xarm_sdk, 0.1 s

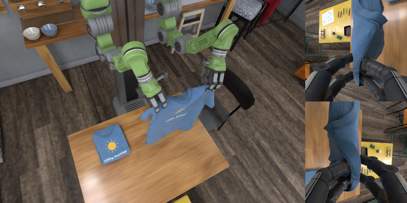R 593 -113 552, 46 22 -86, 88 5 48, 0, tips 18 -3 146, 18 10 149, -18 7 148, -18 -8 148. L 591 158 539, 45 -30 -84, -88 0 -48, 0, tips 19 5 148, 18 -10 148, -18 -10 148, -18 5 147. Base. Camera 881 -328 1205, -43 27 -86, 43 90 6
right.set_servo_cartesian([592.9, -113.1, 552.2, 150.9, -9.9, 98.7])
right.set_gripper_position(0)
right.move_thumb(17.6, -2.8, 146.5)
right.move_index(18.4, 10.1, 148.8)
right.move_middle(-18.4, 7.1, 147.8)
right.move_ring(-18.4, -7.5, 148.1)
left.set_servo_cartesian([590.9, 158.3, 538.8, -150.3, -15.2, -98.7])
left.set_gripper_position(0)
left.move_thumb(19.0, 5.5, 147.6)
left.move_index(18.4, -9.7, 148.4)
left.move_middle(-18.4, -9.5, 147.6)
left.move_ring(-18.4, 5.0, 147.4)
base.move(0.0, 0.0, 0.0)

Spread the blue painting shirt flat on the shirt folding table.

right.set_servo_cartesian([591.0, -114.9, 550.6, 150.9, -12.2, 97.2])
right.move_thumb(18.3, 24.7, 128.4)
right.move_index(18.4, -33.4, 118.7)
right.move_middle(-18.4, -33.7, 118.6)
right.move_ring(-18.4, 33.2, 119.2)
left.set_servo_cartesian([591.9, 159.8, 549.9, -150.6, -12.8, -97.1])
left.set_gripper_position(3)
left.move_thumb(18.6, -24.3, 128.9)
left.move_index(18.4, 33.5, 119.4)
left.move_middle(-18.4, 30.7, 120.4)
left.move_ring(-18.4, -33.4, 118.6)
